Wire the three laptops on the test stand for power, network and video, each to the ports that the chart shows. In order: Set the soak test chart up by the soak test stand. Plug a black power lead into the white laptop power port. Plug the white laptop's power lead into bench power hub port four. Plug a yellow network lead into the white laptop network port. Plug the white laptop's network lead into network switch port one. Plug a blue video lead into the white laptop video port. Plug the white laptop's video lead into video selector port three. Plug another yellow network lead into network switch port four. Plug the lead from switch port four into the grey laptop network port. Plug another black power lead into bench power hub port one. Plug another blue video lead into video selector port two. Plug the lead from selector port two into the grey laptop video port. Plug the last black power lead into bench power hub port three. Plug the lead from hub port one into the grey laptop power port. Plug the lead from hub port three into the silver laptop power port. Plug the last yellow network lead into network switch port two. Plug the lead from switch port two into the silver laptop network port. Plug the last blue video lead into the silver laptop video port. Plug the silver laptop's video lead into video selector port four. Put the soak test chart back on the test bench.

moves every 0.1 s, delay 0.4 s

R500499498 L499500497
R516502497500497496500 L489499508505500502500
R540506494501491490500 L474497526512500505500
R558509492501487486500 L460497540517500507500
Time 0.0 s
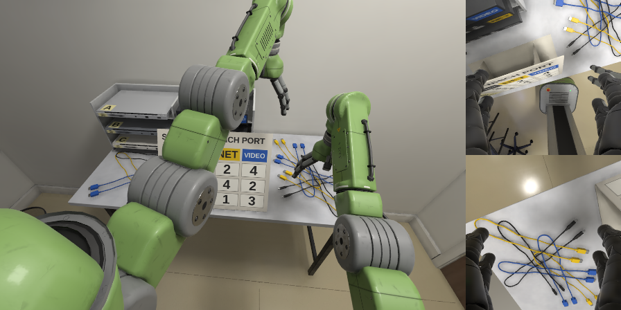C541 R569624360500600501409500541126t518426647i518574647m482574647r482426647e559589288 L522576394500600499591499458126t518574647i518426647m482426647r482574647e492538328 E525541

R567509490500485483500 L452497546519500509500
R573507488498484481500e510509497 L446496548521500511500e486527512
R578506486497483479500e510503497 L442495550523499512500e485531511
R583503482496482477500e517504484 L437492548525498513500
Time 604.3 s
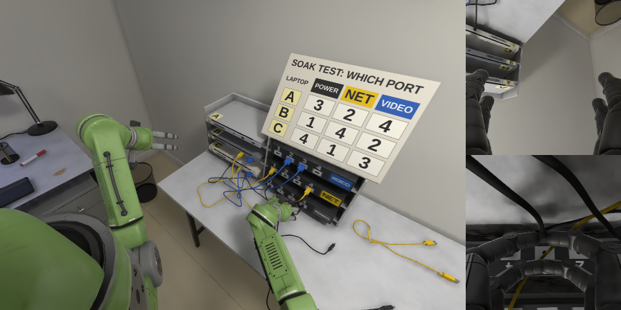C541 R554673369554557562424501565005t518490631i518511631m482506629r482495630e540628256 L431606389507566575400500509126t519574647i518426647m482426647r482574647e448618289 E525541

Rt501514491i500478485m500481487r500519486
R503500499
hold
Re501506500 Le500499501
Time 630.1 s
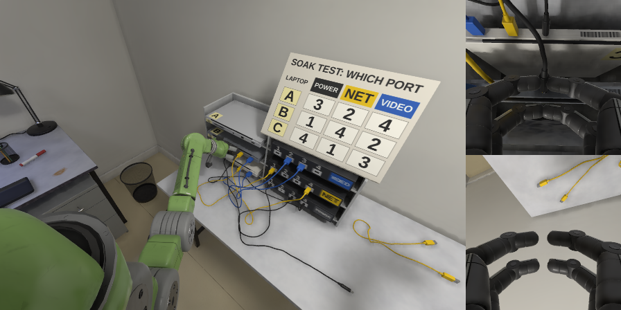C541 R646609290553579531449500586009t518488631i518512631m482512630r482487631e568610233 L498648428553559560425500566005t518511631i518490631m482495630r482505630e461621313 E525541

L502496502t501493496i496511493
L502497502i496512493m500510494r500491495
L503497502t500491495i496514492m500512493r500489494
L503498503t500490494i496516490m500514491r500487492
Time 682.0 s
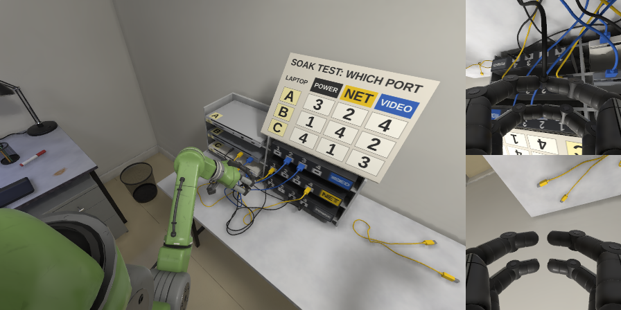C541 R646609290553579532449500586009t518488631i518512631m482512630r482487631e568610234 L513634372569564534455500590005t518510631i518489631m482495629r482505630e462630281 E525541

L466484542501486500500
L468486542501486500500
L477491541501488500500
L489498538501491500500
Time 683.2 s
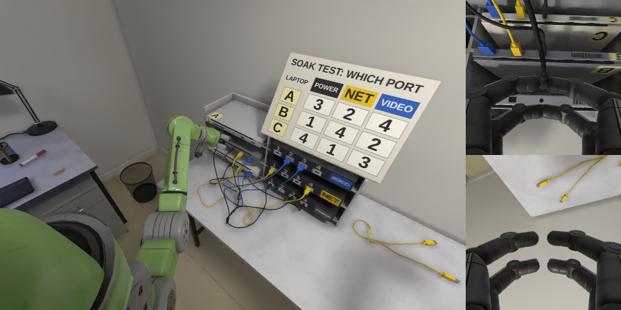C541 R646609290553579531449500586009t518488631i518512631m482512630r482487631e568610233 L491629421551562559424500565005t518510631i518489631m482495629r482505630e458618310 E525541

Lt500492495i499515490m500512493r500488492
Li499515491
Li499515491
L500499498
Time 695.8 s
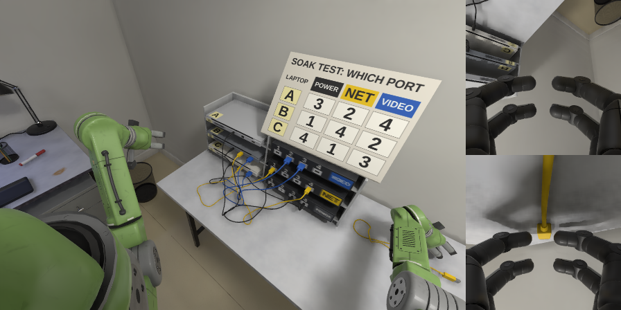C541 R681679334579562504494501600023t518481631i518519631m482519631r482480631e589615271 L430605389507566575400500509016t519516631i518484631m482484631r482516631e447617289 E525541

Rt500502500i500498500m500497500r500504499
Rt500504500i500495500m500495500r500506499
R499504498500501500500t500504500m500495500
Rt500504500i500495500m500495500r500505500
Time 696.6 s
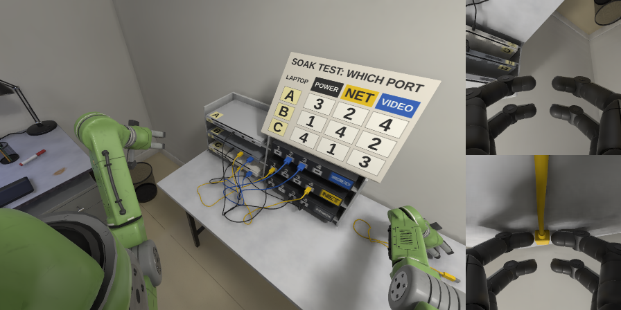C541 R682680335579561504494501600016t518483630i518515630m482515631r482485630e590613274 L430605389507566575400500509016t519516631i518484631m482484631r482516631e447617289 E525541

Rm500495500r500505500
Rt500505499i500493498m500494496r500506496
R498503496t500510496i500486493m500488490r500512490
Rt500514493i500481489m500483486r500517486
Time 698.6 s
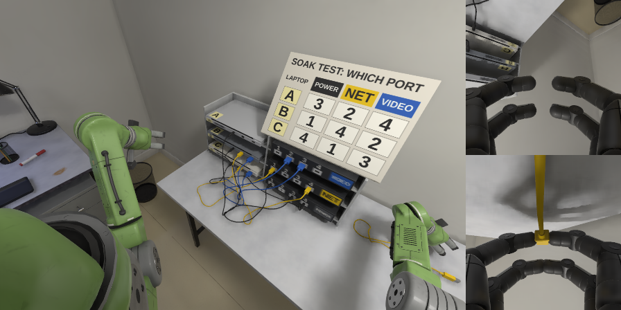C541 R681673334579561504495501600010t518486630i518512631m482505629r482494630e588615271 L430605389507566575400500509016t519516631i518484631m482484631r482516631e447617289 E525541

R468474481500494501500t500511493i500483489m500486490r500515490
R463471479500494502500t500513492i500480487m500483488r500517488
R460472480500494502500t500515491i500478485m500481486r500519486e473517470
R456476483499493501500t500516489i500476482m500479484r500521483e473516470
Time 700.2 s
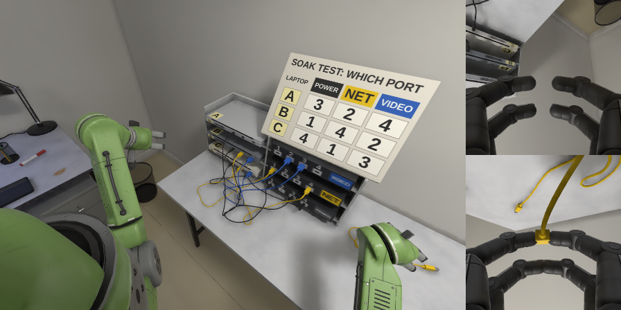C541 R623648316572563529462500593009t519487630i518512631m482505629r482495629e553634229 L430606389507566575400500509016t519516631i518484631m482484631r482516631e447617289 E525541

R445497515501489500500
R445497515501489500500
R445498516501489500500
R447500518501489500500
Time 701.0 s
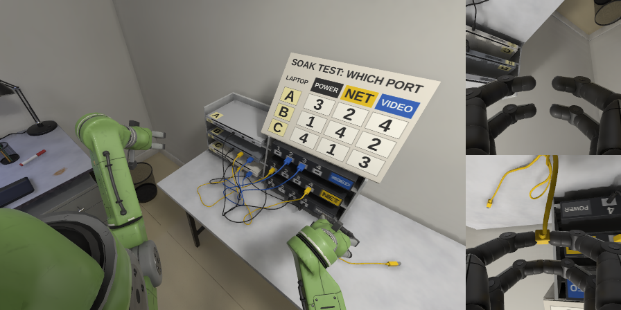C541 R577642324561562549437501577009t519487630i518512631m482505629r482495629e548633223 L430606389506566575400500509016t519516631i518484631m482484631r482516631e447617289 E525541

R465516533501495501500
R474517530501496501500
R485518527501497500500
R498518524
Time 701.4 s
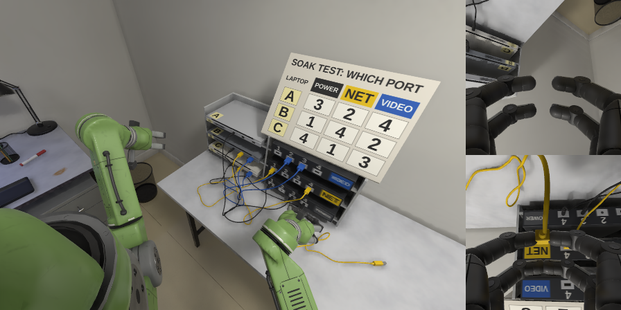C541 R554645336555561557427501569009t519487630i518512631m482505629r482495629e544633233 L430606389506566575400500509016t519516631i518484631m482484631r482516631e447617289 E525541

R507519522502498500500
R512517521502499499500
R512516519
R512511517501499500500
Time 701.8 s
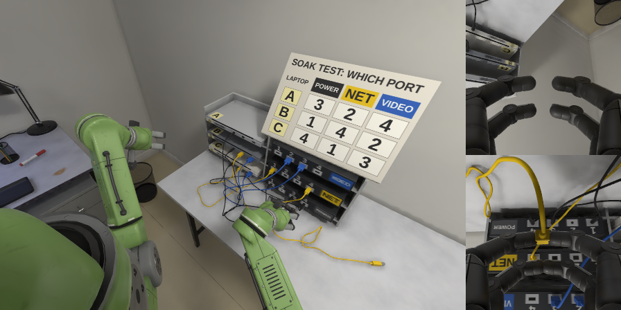C541 R543653350552561560424501565009t519487630i518512631m482505629r482495629e539632243 L430606389506566575400500509016t519516631i518484631m482484631r482516631e448617289 E525541

R513507516
R513503515501500500500
R512501513
R511500512
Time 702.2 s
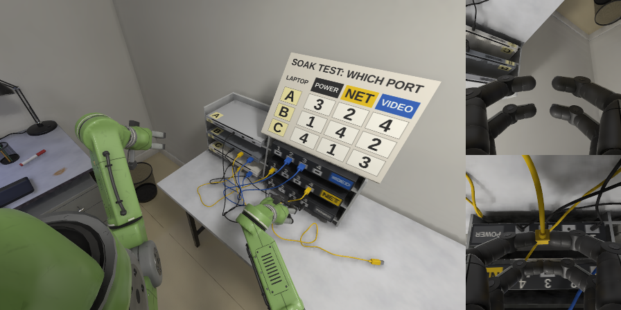C541 R546659358553559561424501564009t519487630i518512631m482505629r482495629e538632249 L430606389506566575400500509016t519516631i518484631m482484631r482516631e447617289 E525541

R511500511t500514491i501477484m500481486r500519486
R509499508t500512493i500481489m500485491r500516490
R506499505t500510495i500485492m500488494r500512493
R503499502
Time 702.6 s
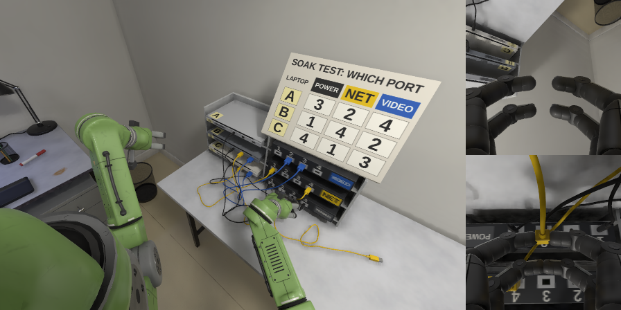C541 R552662366553559562423501564009t519487630i518512631m482505629r482495629e539631253 L430606389507566575400500509016t519516631i518484631m482484631r482516631e447617289 E525541

R502499500t500512493i500482489m500485491r500515490
Rt500514491i500479487m500483488r500518488
Rt500515490i500477485m500481486r500520486
Rt500518488i500474481m500477482r500523482
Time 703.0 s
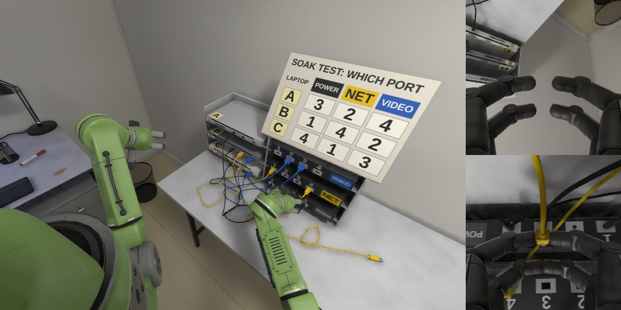C541 R555662370553558562423501564009t519487630i518512631m482505629r482495629e540630256 L430606389507566575400500509016t519516631i518484631m482484631r482516631e447617289 E525541

R499498501t500519487i500472479m500475480r500525480
R497496503
R494493505i500471479
R492491507
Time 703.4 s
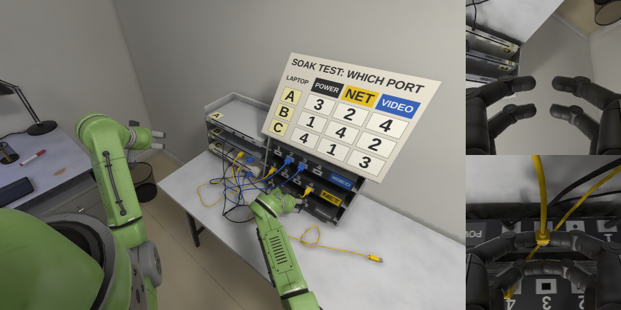C541 R555662370553558562423501564009t519487631i518513631m482505629r482495630e540630257 L430606389507566575400500509016t519516631i518484631m482484631r482516631e447617289 E525541

R490490508
R489488509499499501500
R489487508t499518488i500473481m500477482r500524482
R489487506499500501500t499514491i500478486m500482487r500519487
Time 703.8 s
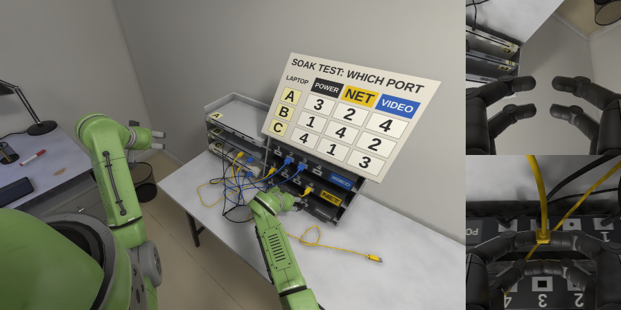C541 R554661372553558562423501564009t519488631i518513631m482505629r482495630e539629258 L430606389507566575400500509016t519516631i518484631m482484631r482516631e447617289 E525541

R490488505499501501500t499511494i500483491m500487492r500514492
R491489506499500502500t499510494i500484491r500513492
R493492504499500501500t500510494m500488492
R495494502
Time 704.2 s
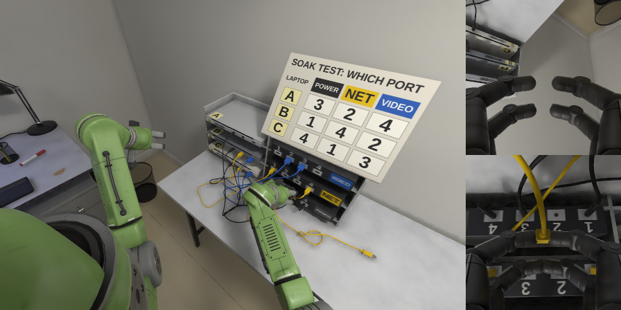C541 R549657376552559562423501564009t519488631i518513631m482505630r482495630e537625263 L430606389507566575400500509016t519516631i518484631m482484631r482516631e447617289 E525541

hold
hold
hold
hold
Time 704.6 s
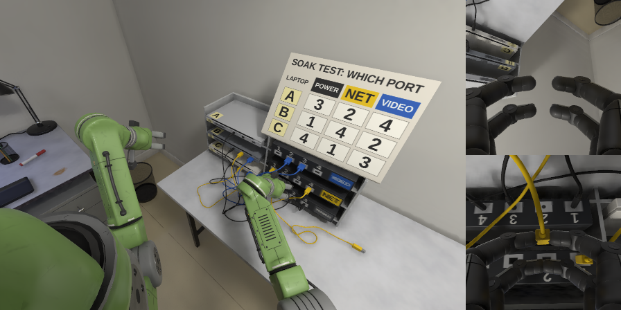C541 R545652378551561561423501564009t518487631i518513631m482505630r482495630e535621267 L430606389507566575400500509016t519516631i518484631m482484631r482516631e447617289 E525541

hold
R501499499
hold
hold
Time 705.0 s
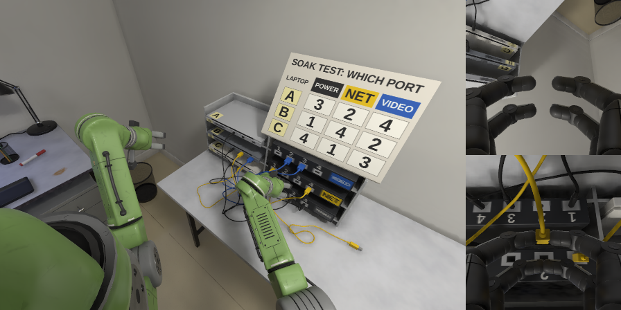C541 R545652379551561561423501564009t519487631i518513631m482505630r482495630e534621267 L430606389507566575400500509016t519516631i518484631m482484631r482516631e447617289 E525541

hold
R502496500500500501500
R505493502
R507491505
R507492506501500501500
R506493505
R504496503
R502497501
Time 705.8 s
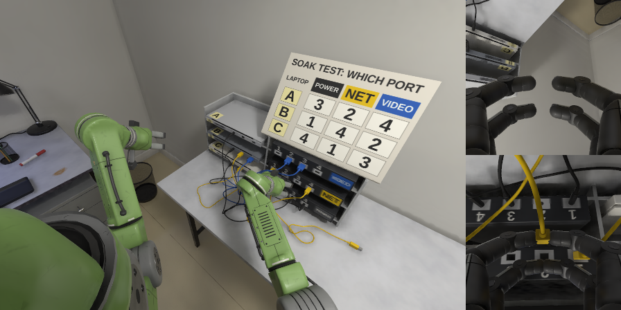C541 R546651380551561560423500564009t519487631i518513631m482505630r482495630e535620268 L430606389507566575400500509016t519516631i518484631m482484631r482516631e447617289 E525541

hold
hold
hold
R502496501500499500500
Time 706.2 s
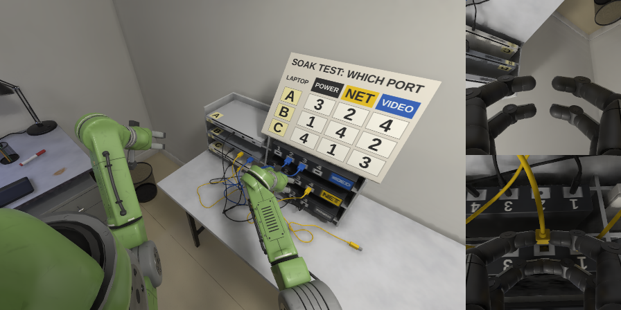C541 R548648382550561561423499564009t519487631i518513631m482505630r482495630e536619270 L430606389507566575400500509016t519516631i518484631m482484631r482516631e447617289 E525541

R503493502
R502493502t500511493i500483490m500486491r500515491
R502495501t500511494m500487492r500514492
R503497501t500512493i500481489m500485490r500516490
R503499501t500514491i500479486m500482487r500518487
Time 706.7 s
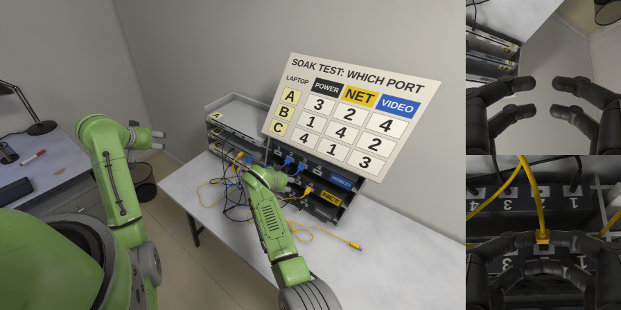C541 R548648383550561561423499564009t519487631i518513631m482505630r482495630e536619270 L430606389507566575400500509016t519516631i518484631m482484631r482516631e447617289 E525541

R504499502t499516490i500476484m500480485r500521485
R504499502t499517488i500474482m500478483r500523482
Rt500519487i500472479m500476481r500525480
Rt501520486i500471478m500475479r500525479
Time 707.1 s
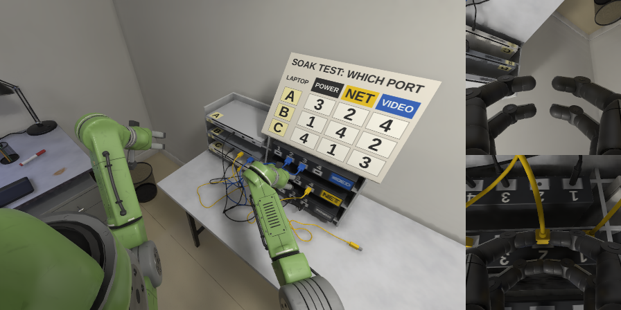C541 R549646384550561561423500564009t519487631i518513631m482505630r482495630e536617271 L430606389507566575400500509016t519516631i518484631m482484631r482516631e448617289 E525541

hold
hold
hold
R502498500505500496500
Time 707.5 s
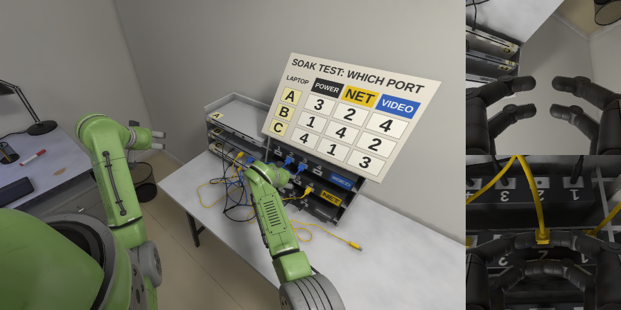C541 R550646385550561561423500564009t518487631i518513631m482505630r482495630e536617272 L430606389507566575400500509016t519516631i518484631m482484631r482516631e448617289 E525541

R502498499510500492500t498520485i500470477m500474479r500526478
R501497498513500490500
R500497497512500490500
R501497499508500494500
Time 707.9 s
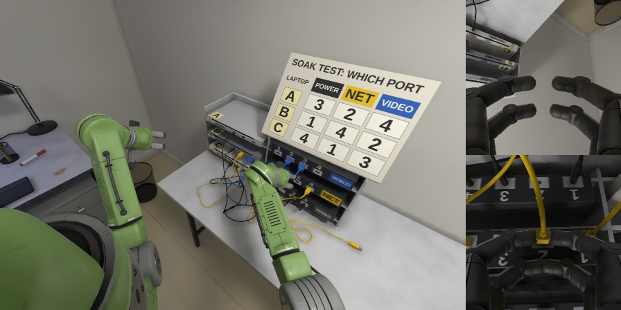C541 R550646385550561561423499564009t520488631i518513631m482505630r482495630e536617272 L430606389507566575400500509016t519516631i518484631m482484631r482516631e448617289 E525541

R502497501504500497500
R503497502503500498500
R505497504504500497500
R506496504508500494500
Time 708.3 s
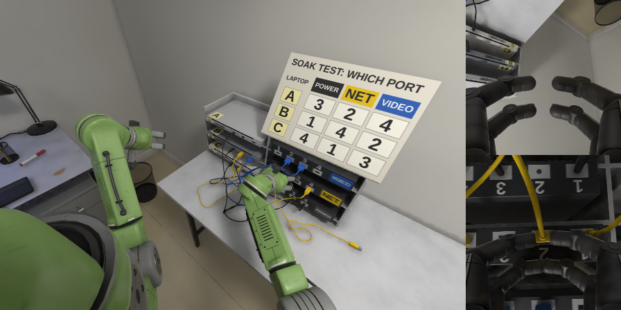C541 R550646385557544569423500564009t517488631i518513631m482505630r482495630e535623267 L430606389507566575400500509016t519516631i518484631m482484631r482516631e447617289 E525541

R506496505512500490500
R506496505513500489500
R507497505512500491500
R507498506508500494500
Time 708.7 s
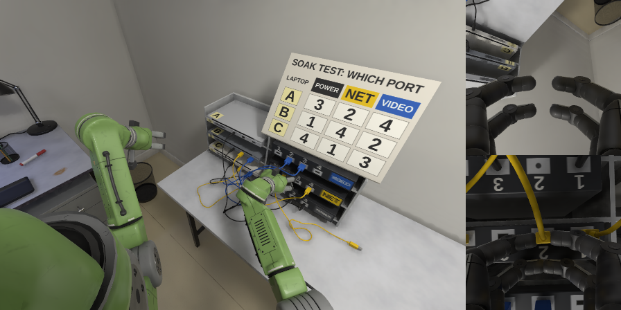C541 R550645385559539571423500564009t517488631i518513631m482505630r482495630e535624267 L430606389507566575400500509016t519516631i518484631m482484631r482516631e448617289 E525541

R508498507
R509497507
hold
R507496505
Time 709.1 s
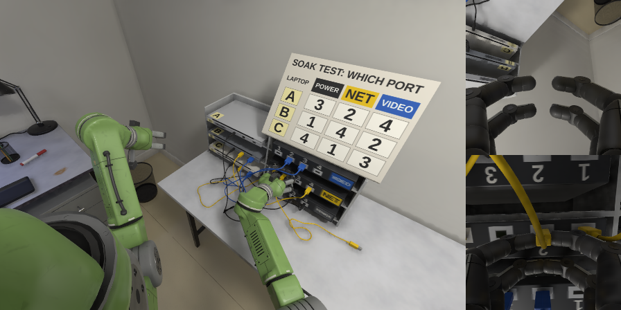C541 R551645386562521576423500564010t517487630i518513631m482505630r482495630e535629265 L430606389507566575400500509016t519516631i518484631m482484631r482516631e448617290 E525541

R506496505500502500500
R505496504497502503500
R504497503494501506500
hold
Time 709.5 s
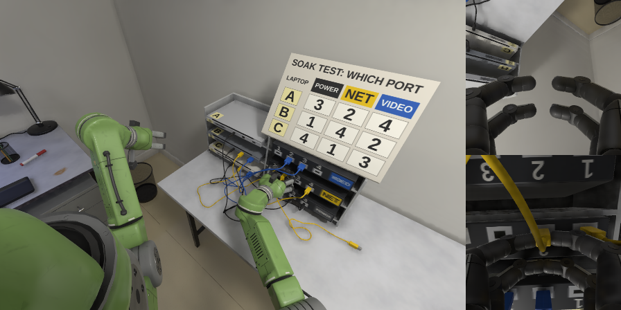C541 R551645387562516577422500563010t517487630i518513631m482505630r482495630e535629265 L430605389507566575400500509016t519516631i518484631m482484631r482516631e448617290 E525541

hold
R503497502500501500500
hold
hold
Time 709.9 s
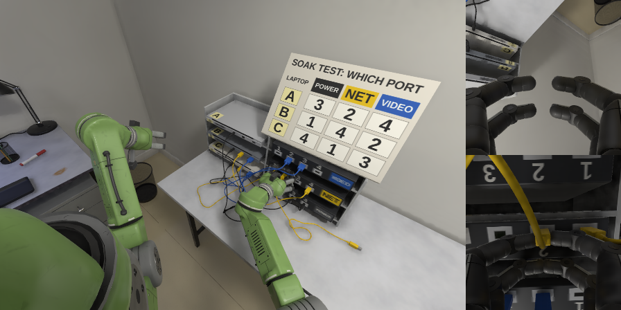C541 R551645387561522576422500563010t517487630i518513631m482505630r482495630e535628265 L430606389507566575400500509016t519516631i518484631m482484631r482516631e448617289 E525541

R502498500t502520486m500475479
R501498499t502516489i500476484m500482485r500519485
Rt501507496i500490494m500497496r500504496
Rt500499499i500500499m500508500r500492500
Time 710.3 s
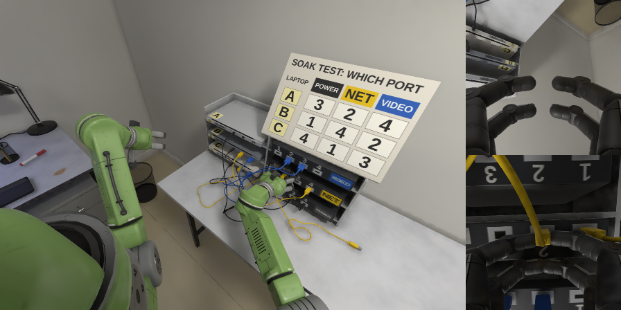C541 R551645386561524575422500563010t517487631i518513631m482505630r482495630e535627266 L430606389507566575400500509016t519516631i518484631m482484631r482516631e448617289 E525541

Rt500498500i500502499m500509501r500491501
hold
hold
R500498499i500501500
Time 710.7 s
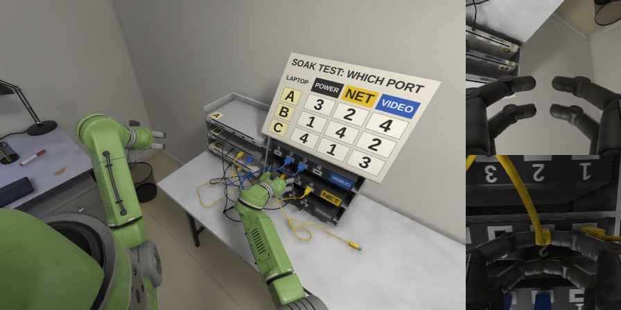C541 R551644386562524575423500563009t518488631i518513631m482505630r482495630e535627265 L430606389507566575400500509016t519516631i518484631m482484631r482516631e448617289 E525541

R498498496r500499500
R495497492i500501500
R491497487498501502500
R488494483496501504500t500501499
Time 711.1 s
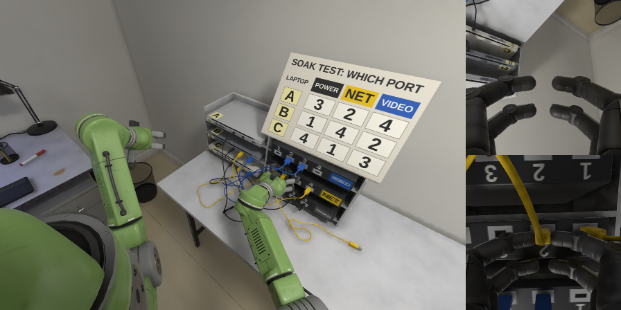C541 R551644386562524575423500563013t518485631i518514630m482513630r482487630e535627265 L430606389507566575400500509016t519516631i518484631m482484631r482516631e447617289 E525541

R486490481490500508500i500499500
R486487480485500512500
R485486481482500515500
R485486482480500515500
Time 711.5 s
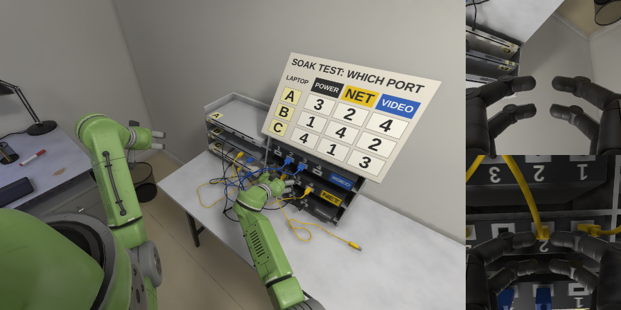C541 R549644383562525575423500564014t518485631i518515630m482514630r482486631e534628263 L430606389507566575400500509016t519516631i518484631m482484631r482516631e447617288 E525541

R488487486483500512500
R492490489488500509500m500501501
R496495493493500506500
hold
